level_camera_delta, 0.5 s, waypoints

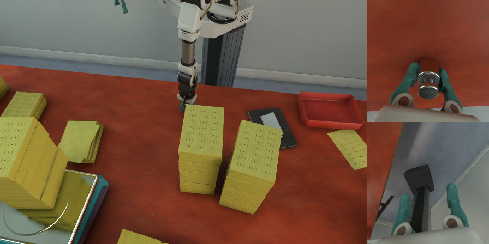R -303 657 1173, 0 100 0, -60 0 80, 72. L 11 903 749, 0 100 0, -87 0 49, 37. Camera 1693, -1 80 59, 100 1 0

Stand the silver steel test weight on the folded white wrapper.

R500500500 L524448493500499500490
